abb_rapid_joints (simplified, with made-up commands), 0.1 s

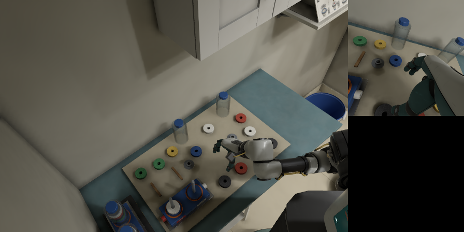R joints -23 22 138 -12 -87 81, 316 -342 982, 29 15 -95, 45 -89 0, 78, tips 15 0 124, 24 94 125, 6 93 125, -10 40 66, -22 39 59. Torso joints 446. Base. Camera 372 165 1965, 12 -59 -80, -99 -5 -12
MoveAbsJ [-23.5,21.7,138.1,-12.2,-86.9,81.2], v10, fine, tool0;
g_MoveTo 78.5;
Set_thumb [15.3,0.1,124.3];
Set_index [23.7,93.7,125.0];
Set_middle [5.9,93.5,124.9];
Set_ring [-10.1,40.1,65.7];
Set_little [-21.7,39.2,59.4];
Set_torso [446.2];
Set_base [0.0,0.0,0.0];

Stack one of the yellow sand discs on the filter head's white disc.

MoveAbsJ [-26.1,20.7,136.8,-17.4,-88.9,89.2], v300, fine, tool0;
g_MoveTo 78.7;
Set_thumb [15.4,-0.2,124.3];
Set_index [23.7,94.3,124.9];
Set_middle [5.9,93.6,124.9];
Set_ring [-10.1,40.2,65.8];
Set_little [-21.5,39.2,59.4];
Set_base [-0.1,-0.1,0.0];
